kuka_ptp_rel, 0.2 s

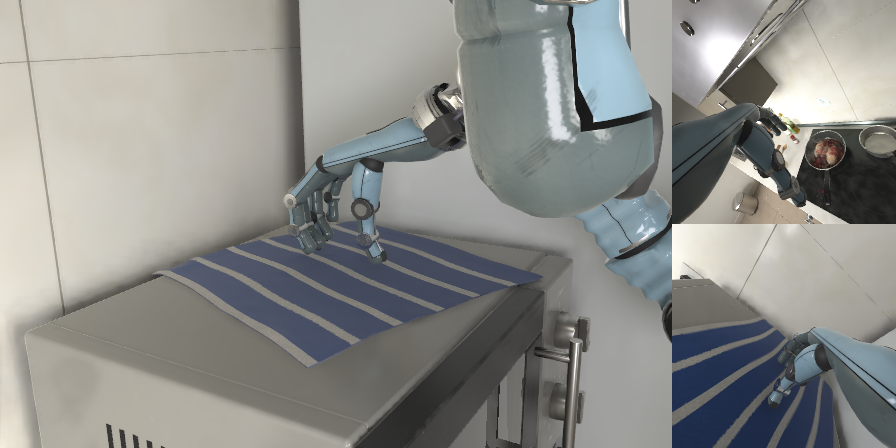R joints -1 41 52 113 25 -93 12, 328 -632 1308, 0 0 -100, 69 -73 0, 64, tips 16 49 128, 25 129 127, 6 130 127, -11 130 122, -27 133 106. L joints 98 42 -55 107 61 -101 79, 514 -19 1519, 0 0 -100, -100 0 0, 108, tips 16 -23 126, 25 -155 127, 7 -155 127, -11 -156 122, -28 -156 103. Torso joints 706. Camera 485 45 1523, -21 -94 -27, -98 22 -2

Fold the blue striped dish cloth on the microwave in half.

R: PTP_REL {A1 -0.92, A2 -2.01, A3 -0.72, A4 -0.19, A5 -0.96, A6 2.41, A7 -0.28}
